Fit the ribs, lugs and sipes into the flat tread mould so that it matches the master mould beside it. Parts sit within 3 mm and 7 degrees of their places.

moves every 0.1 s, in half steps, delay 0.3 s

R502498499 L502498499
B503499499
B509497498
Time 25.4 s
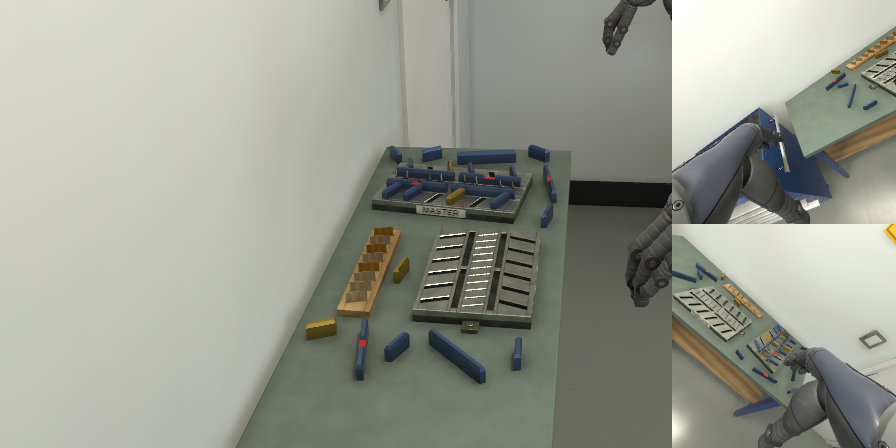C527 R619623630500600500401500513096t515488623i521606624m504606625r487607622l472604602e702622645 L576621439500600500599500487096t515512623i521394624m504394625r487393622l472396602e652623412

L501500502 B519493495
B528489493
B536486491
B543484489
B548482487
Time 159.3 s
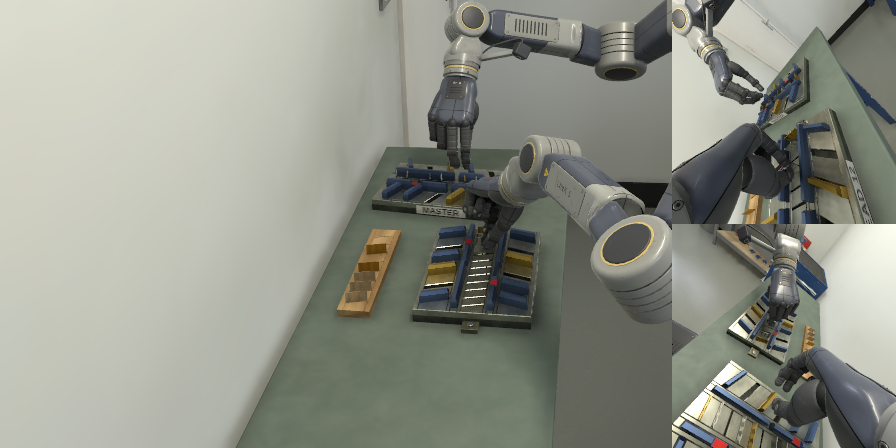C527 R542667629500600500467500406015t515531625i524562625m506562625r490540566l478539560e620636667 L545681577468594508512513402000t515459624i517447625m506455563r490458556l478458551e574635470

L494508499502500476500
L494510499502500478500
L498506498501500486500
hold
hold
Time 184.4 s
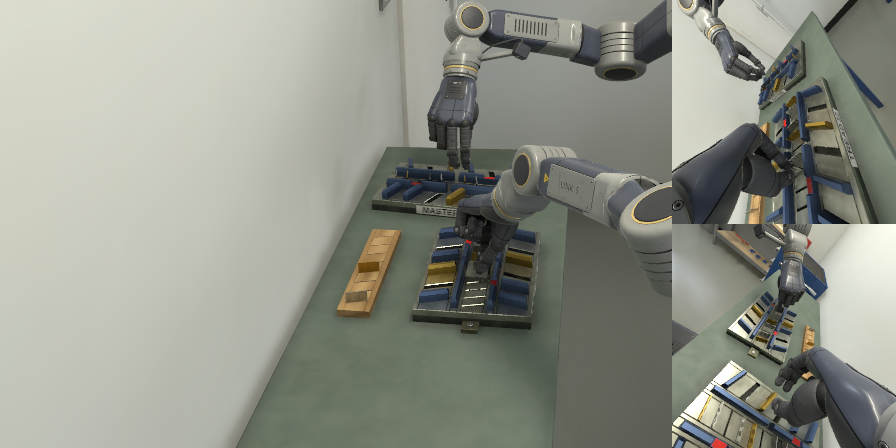C527 R542667629500600500467500406015t515531625i524562625m506562625r490540566l478539560e620636667 L540679557468595501515506401000t515462624i517450625m506455563r490457556l478458551e577618456

L504506498504492502500
L502508500
L498508502
L502506502
L506504499500500498500
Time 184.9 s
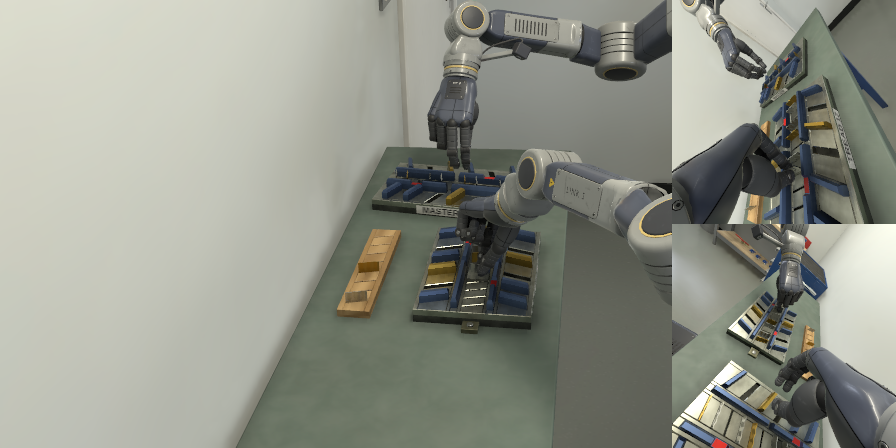C527 R542667628500600500467500406015t515531625i524562625m506562625r490540566l478539560e620636667 L540680557467594501519508402000t515462624i517450625m506455563r490457556l478458551e579622456

L504504498501500488500
L496504498502500478500
L492508499502500476500e465452514
L492510499502500478500
hold
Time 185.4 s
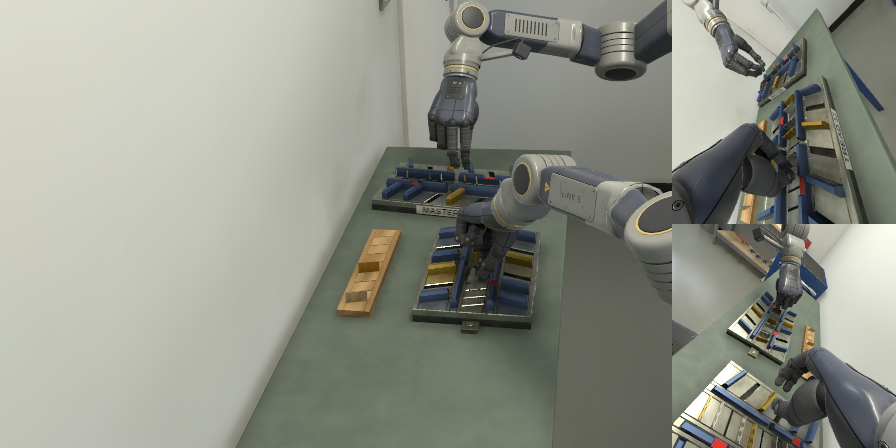C527 R542667628500600500467500406015t515531625i524562625m506562625r490540566l478539560e620636667 L540682557476597502519507402000t515462624i517450625m506455563r490457556l478458551e576618457

L502500500500500496500
hold
hold
hold
hold
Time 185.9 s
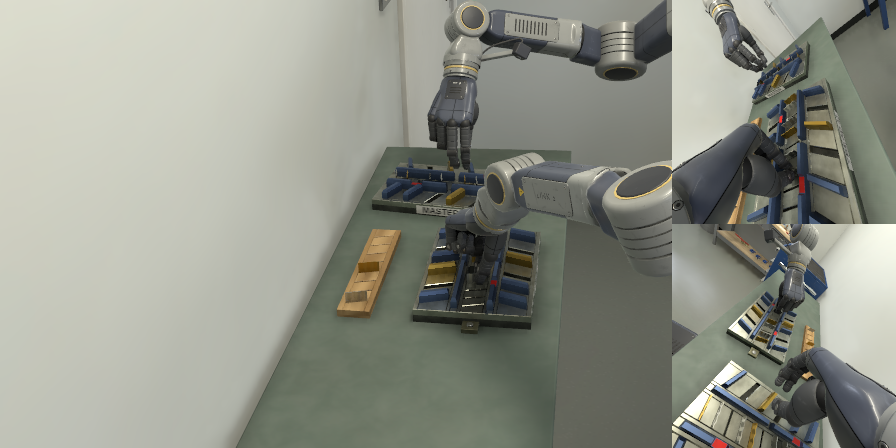C527 R542667628500600500467500406015t515531625i524562625m506562625r490540566l478539560e620636667 L539683557486599502520505402000t515462624i517450625m506455563r490457556l478458551e572613458

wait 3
L502502500
Lt503489497i501504499
Lt501496499i500501500
Lt500501500i500499500
Lt500503500i499499500
Lt500504500i499498501
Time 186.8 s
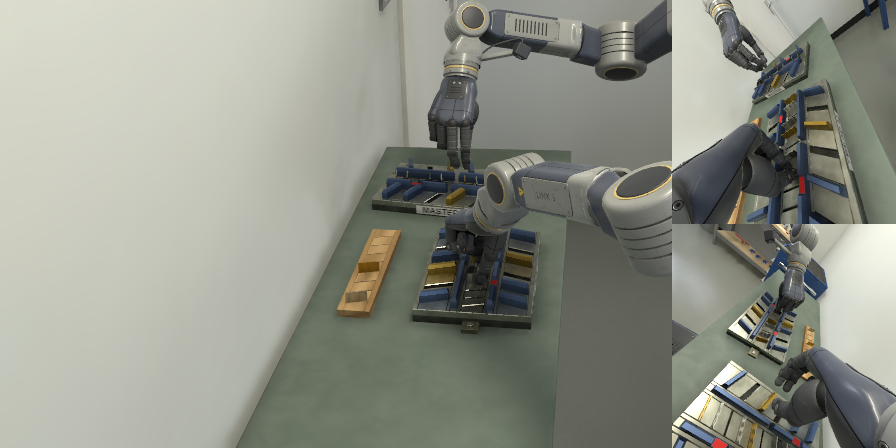C527 R542667628500600500467500406015t515531625i524562625m506562625r490540566l478539560e620636667 L539683557486599502520505402000t515461624i517449626m506455563r490457556l478458551e572613458

Lt500505500i499495501
Lt501508500i499489500m500501505r500502504l500501504
Lt501509500i499492499m500502507l500501503
Lt501509500m500501504r500502507l501502506
L502502500t501506501i499493501m500502504l500501503
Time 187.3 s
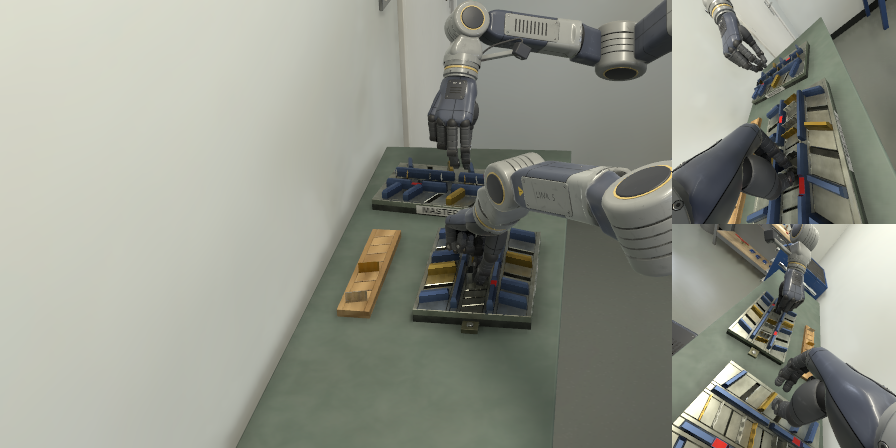C527 R542667629500600500467500406015t515531625i524562625m506562625r490540566l478539560e620636667 L539683557486599502520505402000t514464624i516446626m506455563r490457556l478458551e572613458

Lm500501503l500500503
Lt500497501i499493502m500501503r500500502l500500502
Lt500495500m500500502r500500502
Li499492502m500499502r500500502
Lt500495500r500500502l501500501
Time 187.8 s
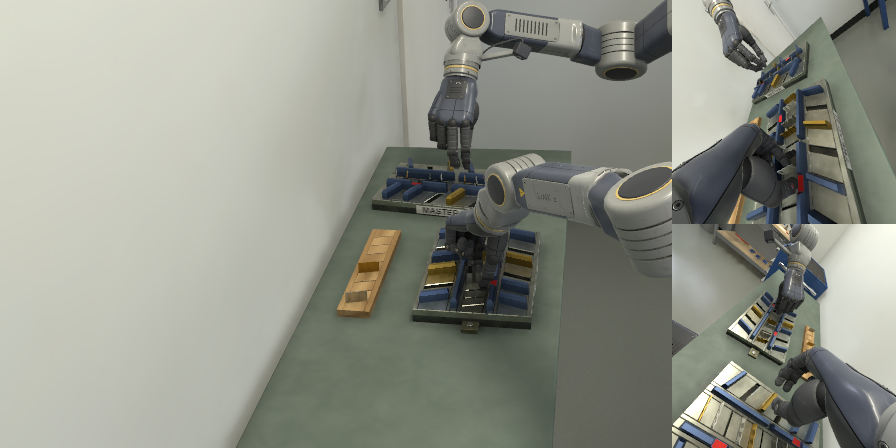C527 R542667628500600500467500405015t515531625i524562625m506562625r490540566l478539560e620636667 L539683556486599502520505402007t515473624i516444624m507458571r490459563l478460557e573613458

Lt499494499i498492502
Lt499494499m500499501
Lt499493499i498492502
L501498506t500493499
L501478506t500493499
L497458508t500493498
L476454517500502500500t500499499i499495501
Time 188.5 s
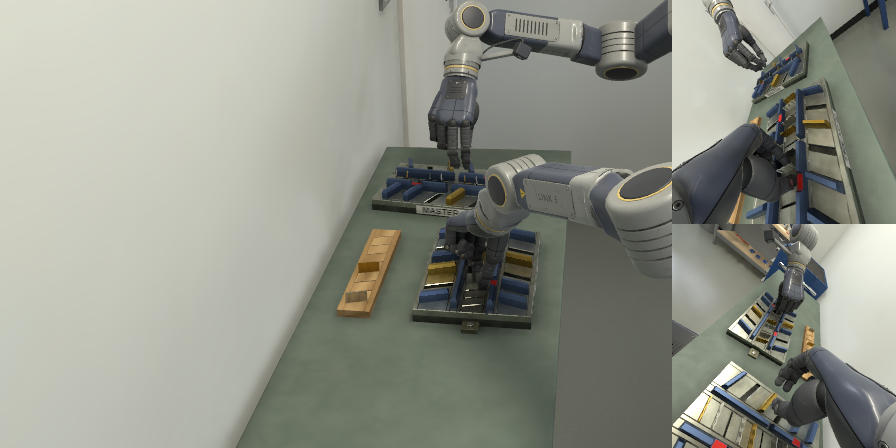C527 R542667628500600500467500405015t515531625i524562625m506562625r490540566l478539560e620636667 L539683556486599502520505402005t515468625i516441625m507456574r490460566l479461559e573613458

L450462523502506500500t500502500i500501500e469480529
L425482532502510502500t500503501i501505499e462500544
L409498537502510502500t500502501i501506499e460522558
L406506542502510502500e459528569
L406508540502510502500e463528572
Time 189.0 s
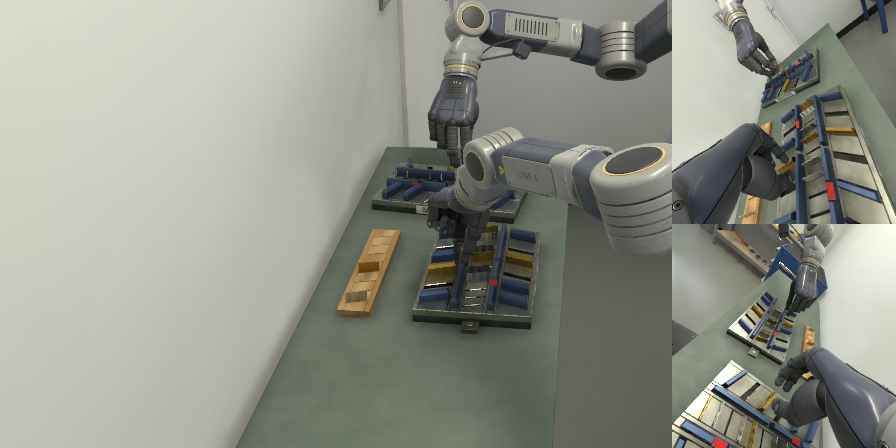C527 R542667629500600500467500406015t515531625i524562625m506562625r490540566l478539560e620636667 L528675561486599503516506401002t515464624i515437626m507456574r490460566l479461559e567609463

L413506537502510502500e468528576
L425504532502508502500e473524573
L444504524500506502500e480514560
L463502514500504502500e486508544
L482500506e494504523
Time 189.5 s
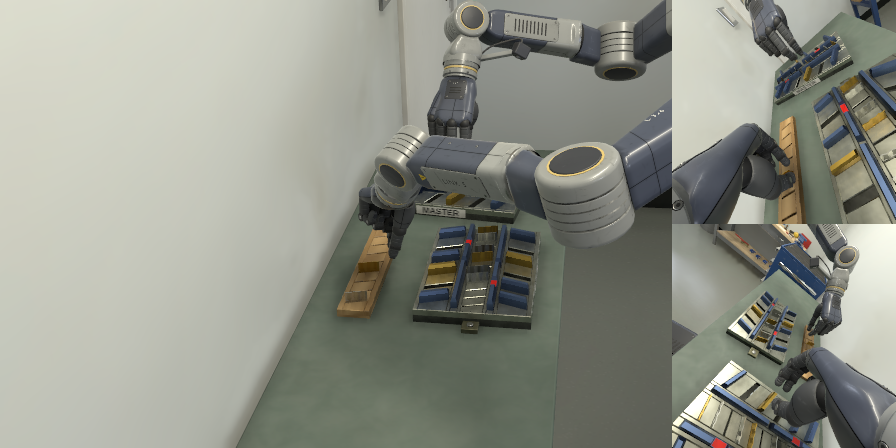C527 R542667629500600500467500406015t515531625i524562625m506562625r490540566l478539560e620636667 L504677572487599507506507400001t515465625i516441626m507456574r490460566l479461559e557616483

Le499502508
hold
hold
hold
hold
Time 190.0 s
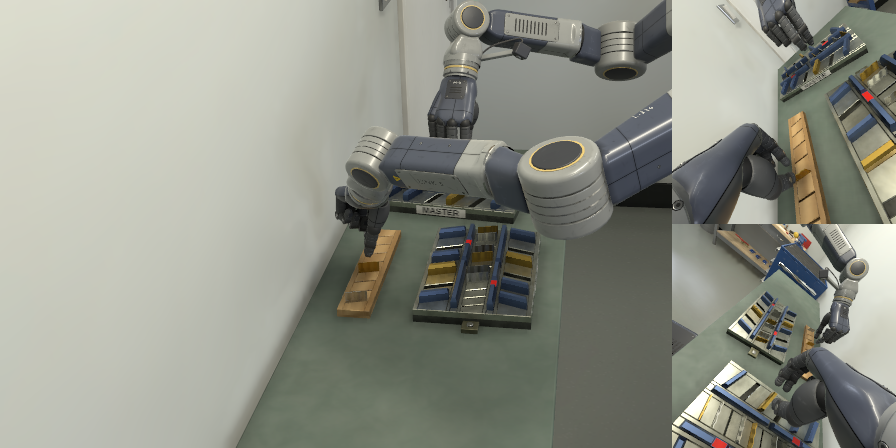C527 R542667629500600500467500406015t515531625i524562625m506562625r490540566l478539560e620636667 L499677574486599507505508400001t515465625i516441626m507456574r490460566l479461559e556617488

L500498498
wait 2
L502498500
hold
L502500500
L502516500
L504532500
L504536500
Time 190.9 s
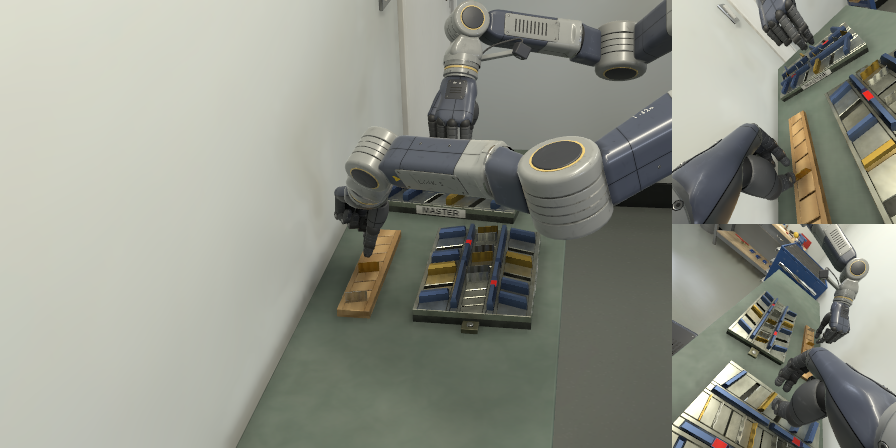C527 R542667629500600500467500406015t515531625i524562625m506562625r490540566l478539560e620636667 L498677574486599507505508400001t515465625i516441626m507456574r490460566l479461559e556617488

L502530500
L502516498
L504506498
hold
Lt500495500i500505500
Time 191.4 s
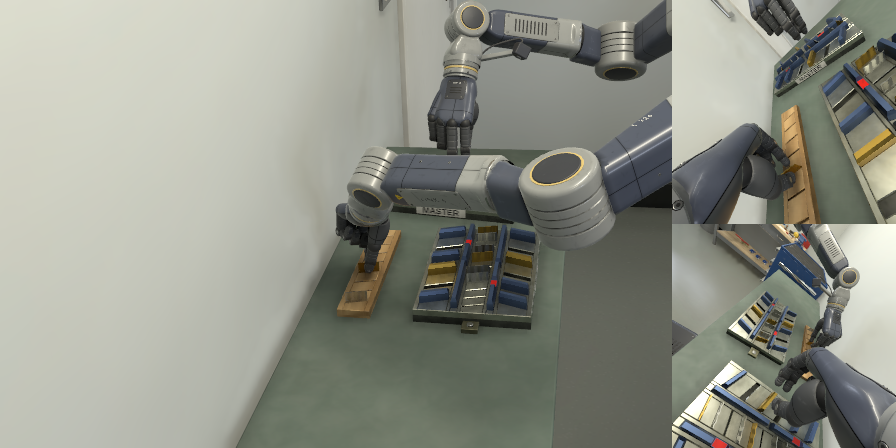C527 R542667629500600500467500406015t515531625i524562625m506562625r490540566l478539560e620636667 L498685574486599507505508400001t515465625i516441626m507456574r490460566l479461559e557622490

Lt500494500i500506500
Lt500494500i501507500
hold
L502498500t501494498i501507498m500500499r500500499
Lt501490496i502511496m500500497r500500497l500500498
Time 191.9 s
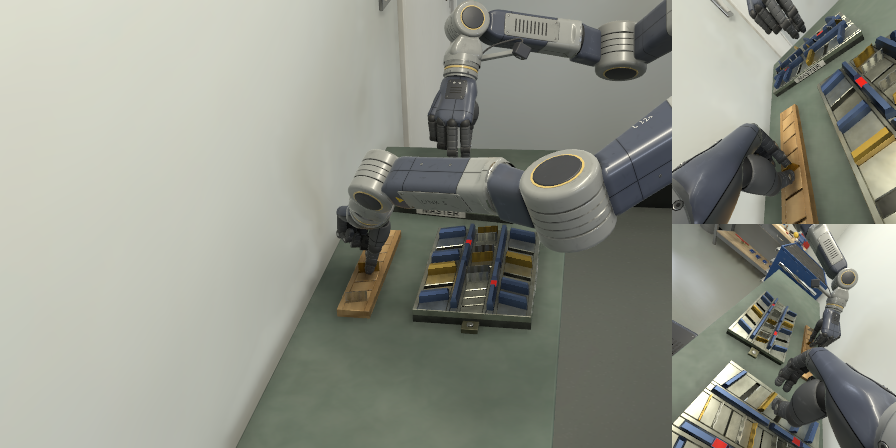C527 R542667629500600500467500406015t515531625i524562625m506562625r490540566l478539560e620636667 L498685574486599507505508400000t515461625i516445626m507456574r490460566l479461559e557622490

Lt501488495i502513495
Lm500500497r500500497l501500497
L502494498t501487496m500500497r500500497
L502480498m500500497l501500498
L504464498m500500497r500500497l500500498e495478492
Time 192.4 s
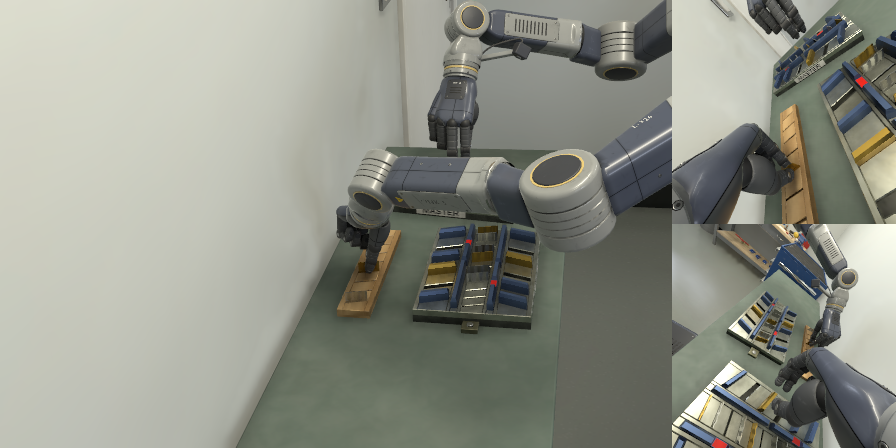C527 R542667629500600500467500406015t515531625i524562625m506562625r490540566l478539560e620636667 L498685574486599507505508400000t515460624i516448626m507456571r490460563l479460557e557622490

L513450493e496470480
L524444483m500500497r500500497l500500498e503470466
L545464467e515484448
L562488454m500500497r499499498l500499498e528496435
L556498458e527498445
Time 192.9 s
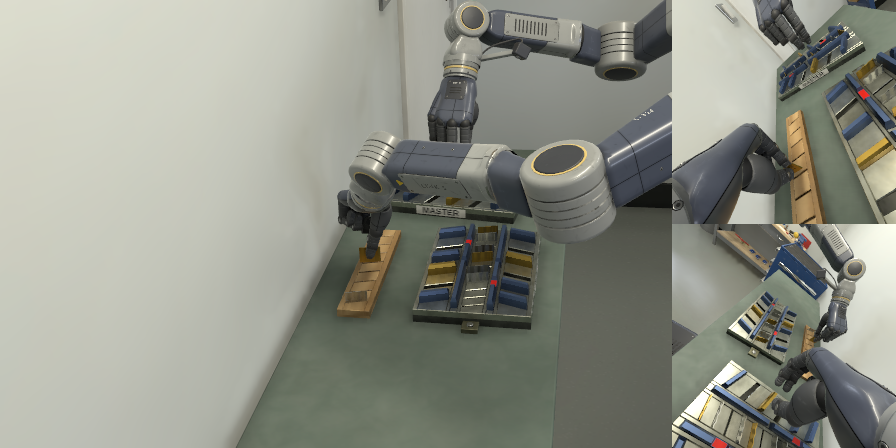C527 R542667629500600500467500406015t515531625i524562625m506562625r490540566l478539560e620636667 L501675572486599507505508400000t515459625i516447626m507456567r491460559l479460554e557616485

L539498472m500499498r499499498e519500466
L519498488e507498487
Lm500499499r500499499l500499499
hold
hold
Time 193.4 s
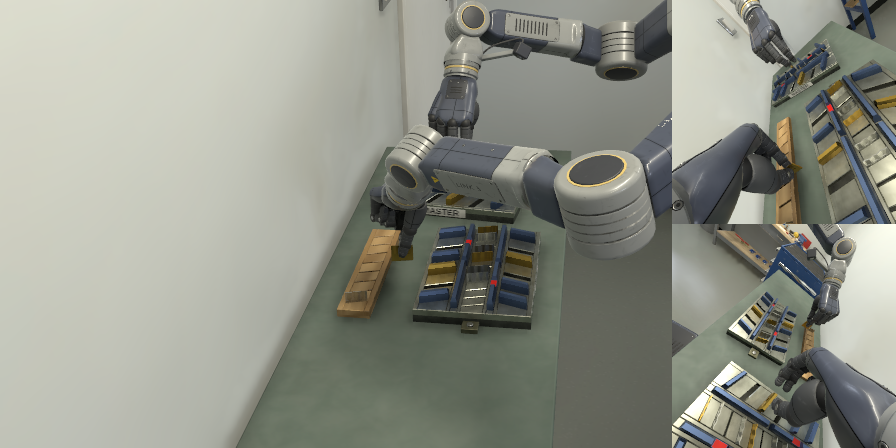C527 R542667628500600500467500406015t515531625i524562625m506562625r490540566l478539560e620636667 L512674564486599507505508400000t515459625i516447626m507455564r490459557l479459552e562615472

L519498488500500504500t502488495r500498499
L538496474501498508500
L556494458501494512500
L571494449501494514500e555486428
L579494444502494516500e563480427
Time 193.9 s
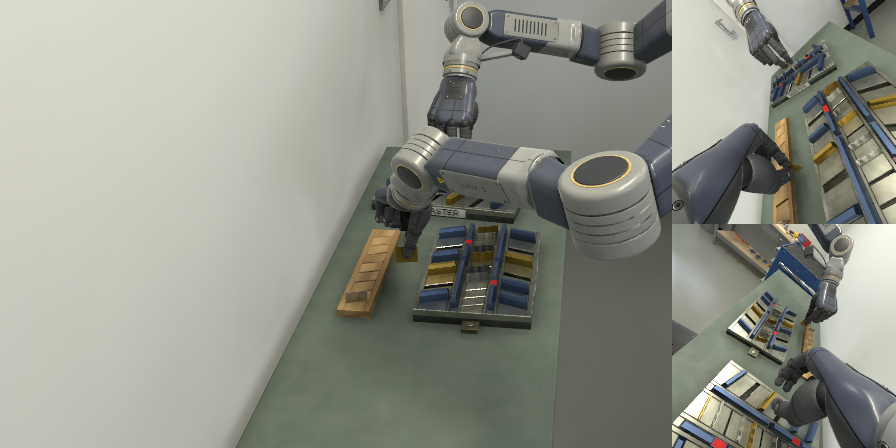C527 R542667629500600500467500406015t515531625i524562625m506562625r490540566l478539560e620636667 L515674562483598507505508400000t515459624i516447626m507455563r490457556l478458551e565615467

L577498446502494516500e568484435
L564510457501494512500
L547522469501496508500
L526528483
L510528495
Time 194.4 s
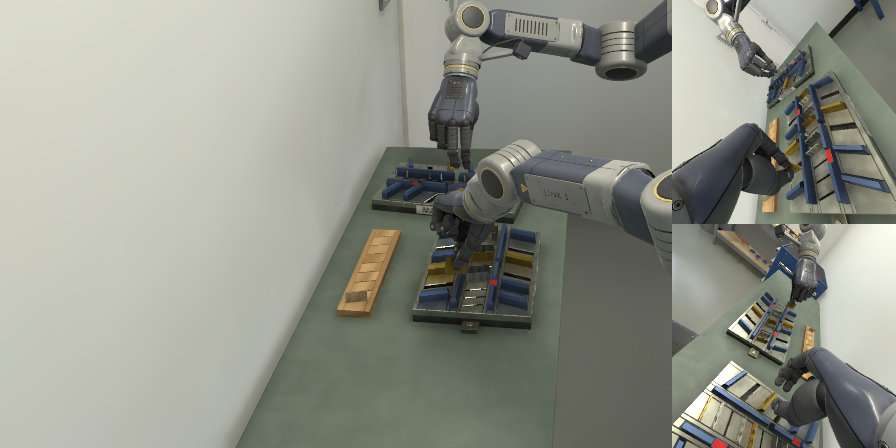C527 R542667628500600500467500406015t515531625i524562625m506562625r490540566l478539560e620636667 L534673548469595507510511401000t515459624i516448626m507455563r490457556l478458551e583612449

L502518500498500500500
hold
L504498500
hold
hold
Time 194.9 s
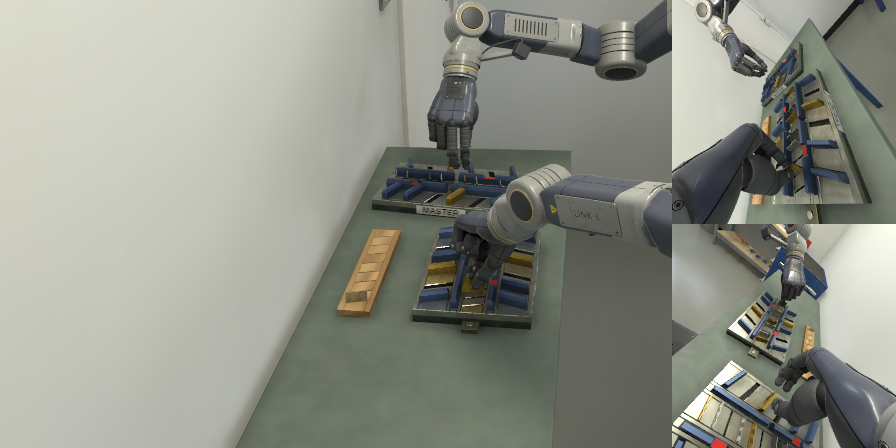C527 R542667628500600500467500405015t515531625i524562625m506562625r490540566l478539560e620636667 L537679546467594506511510401000t515459624i516448626m507455563r490457556l478458551e587615448

hold
L504504500502498500500
L504508500506494499500
L502508502
L500508502
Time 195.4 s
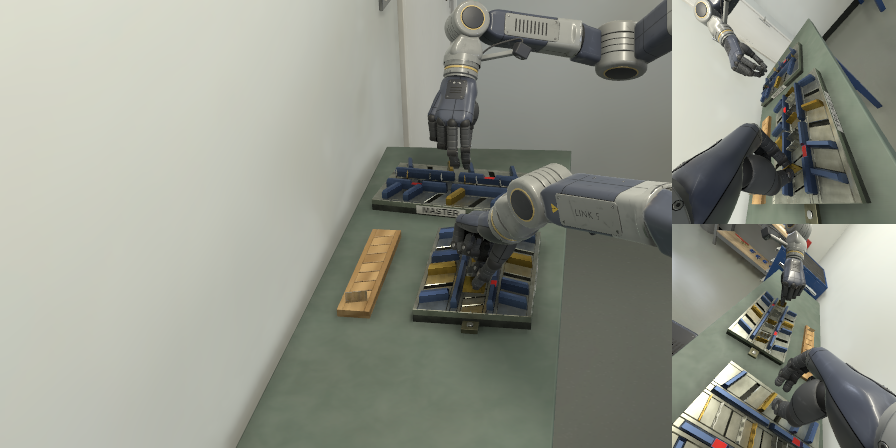C527 R542667628500600500467500406015t515531625i524562625m506562625r490540566l478539560e620636667 L537679546467594507511511401000t515459624i516448626m507455563r490457556l478458551e587616448

L502506502
L506504499500500498500
L504504498501500488500
L496504498502500480500e469472509
L492508501502500476500
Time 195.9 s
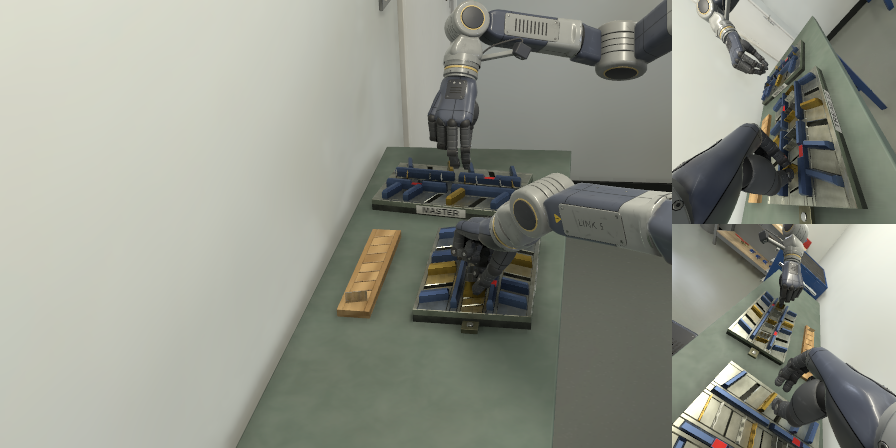C527 R542667628500600500467500406015t515531625i524562625m506562625r490540566l478539560e620636667 L538681546468594508513513402000t515459624i516448626m507455563r490457556l478458551e589618448

L492510501500500478500
L498504500501500486500
hold
hold
L502502500t503488496
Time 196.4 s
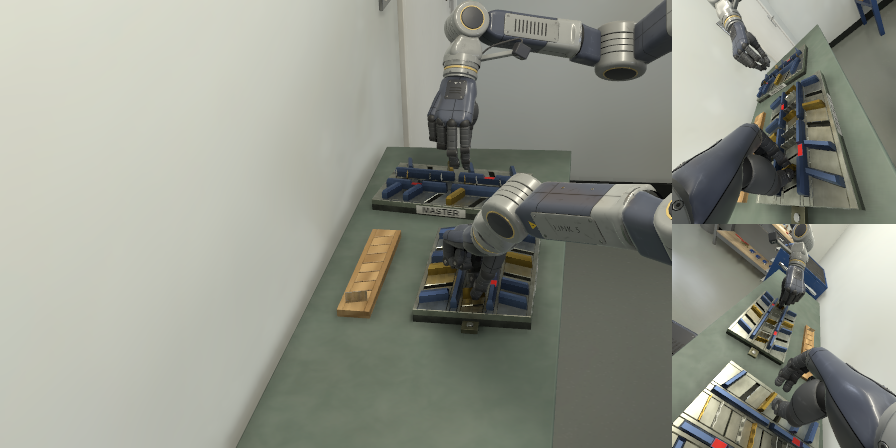C527 R542667628500600500467500406015t515531625i524562625m506562625r490540566l478539560e620636667 L536683546486599509515511402000t514459624i516447626m507455563r490457556l478458551e583615450

Lt503491498i502509497
Lt501497499i501503499
Lt500501500i500499500
Lt500503500i499498500
Lt500504500i499497500
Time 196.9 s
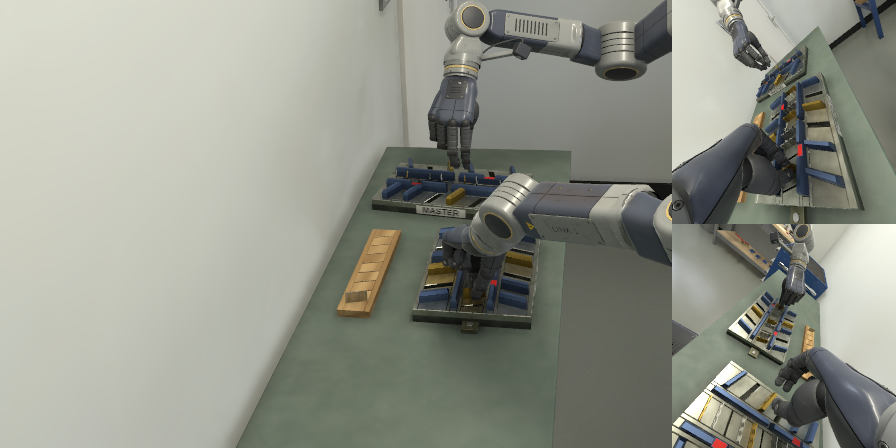C527 R542667628500600500467500406015t515531625i524562625m506562625r490540566l478539560e620636667 L536683546486599509516511402000t514459624i517447626m507455563r490457556l478458551e583615450

Lt500505500i499496499
Lt501507500i500496499m500502503r500502504l500501504
L502502498t501508501m500501503l500501503
L502498498t501508501m500501507r500502507l501502506
L502480498t501508502m500500504r500501504l500501503
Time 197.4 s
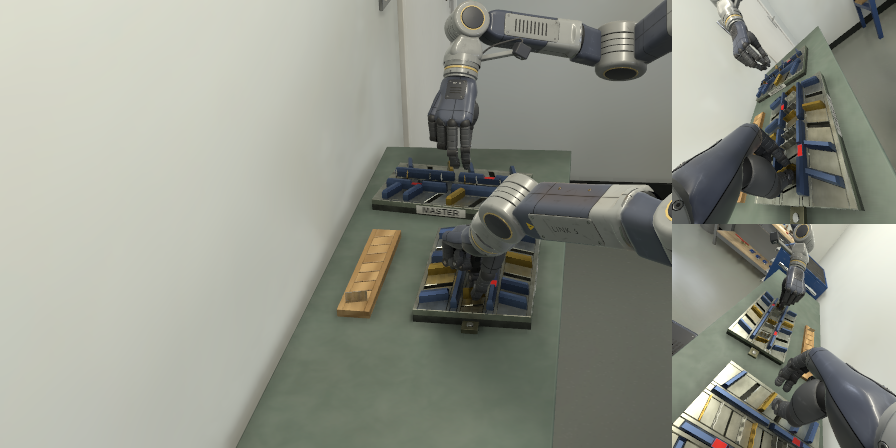C527 R542667629500600500467500406015t515531625i524562625m506562625r490540566l478539560e620636667 L536683546486599509515511402000t514462623i516442625m507455564r490457556l478459552e583615450

L496460498t501507502r500500504l500500503e494478499
L474454505500502500500t500499501m499500502r500500502l500500502e481478508
L447460509498504502500t500496500r500500502e466486522
L421480514498506502500m500500502r500500502e454506539
L403498516498508500500m500500502l501500501e447520554
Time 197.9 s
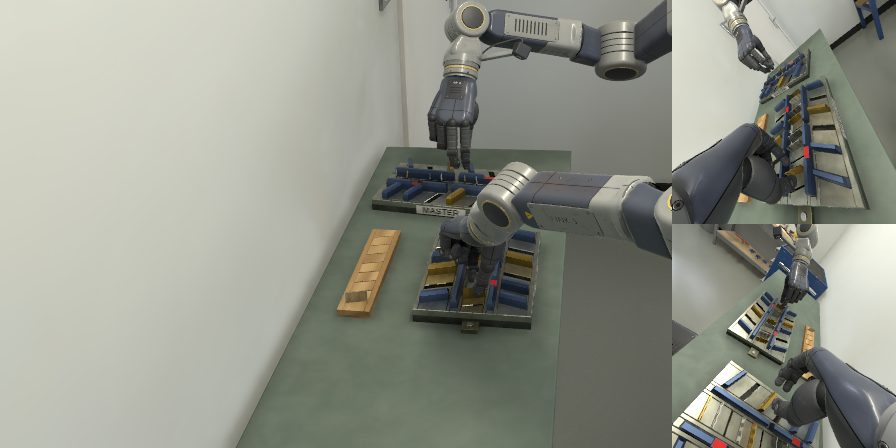C527 R542667628500600500467500405015t515531625i524562625m506562625r490540566l478539560e620636667 L534677546486599509515511402007t515471625i516441625m507456570r490459564l478460558e581612450

L399508516498508500500m500500502r500501501e444522564
L399508516498508502500m500500502e445518570
L407506516498506502500m500500502e449514572
L419504512498506502500e455508569
L441504508
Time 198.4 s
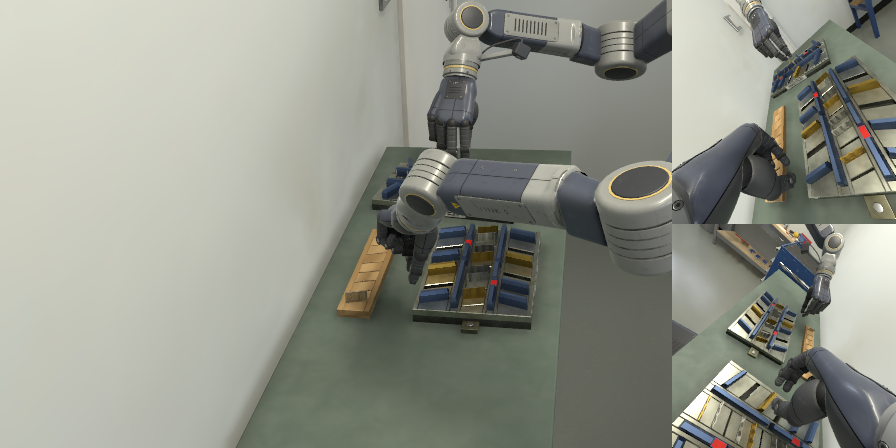C527 R542667628500600500467500406015t515531625i524562625m506562625r490540566l478539560e620636667 L508676550486599508508509401003t515466625i516441625m506457573r490460566l479461559e567615465

L460502506498502502500
L482498502
L496498500
hold
hold
